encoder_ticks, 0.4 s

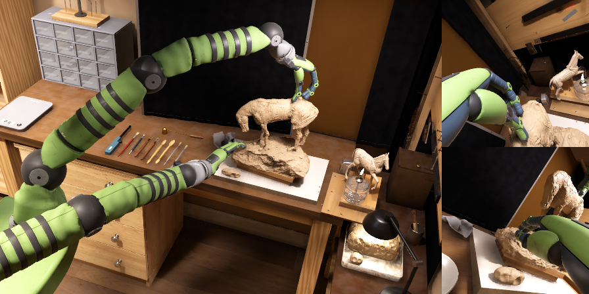R joints -55 99 20 32 14 -9 -46, 483 654 849, 27 58 -77, 32 70 63, 22, tips 31 103 118, 26 138 133, 10 142 141. L joints 23 35 -22 39 -2 52 -1, 679 759 1136, 7 6 -100, -76 -64 -9, 24, tips 15 -21 147, 23 -60 144, 6 -61 144. Torso joints 402. Camera 813 -600 1895, -22 78 -59, 95 31 5
1422,3173,2276,2416,2211,1940,1526,22,31,103,118,26,138,133,10,142,141,2306,2443,1792,2496,2025,2645,2040,24,15,-21,147,23,-60,144,6,-61,144,402

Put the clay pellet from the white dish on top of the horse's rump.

1419,3172,2261,2416,2230,1945,1526,24,31,102,118,25,139,132,-5,146,136,2305,2446,1792,2491,2025,2648,2042,25,15,-21,147,23,-61,144,6,-60,144,401
